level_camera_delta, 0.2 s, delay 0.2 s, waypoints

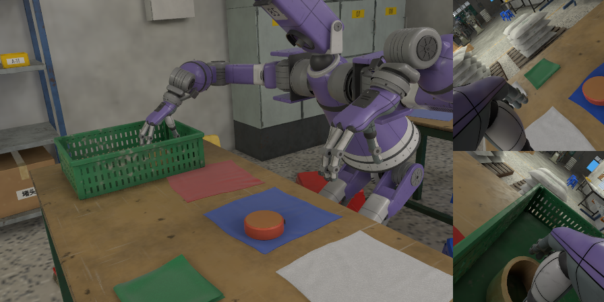R -238 388 1256, 0 100 0, -83 0 -55, 96, tips 15 -12 123, 21 106 124, 4 106 125, -13 107 122. L 209 270 676, 0 100 0, 93 0 38, 96, tips 15 12 123, 21 -106 124, 4 -106 125, -13 -107 122. Camera 471, -2 32 95, 100 7 0

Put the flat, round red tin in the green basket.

R510420480500500500500t500501501i500499501m500499500r500500500 L500499500500499500500
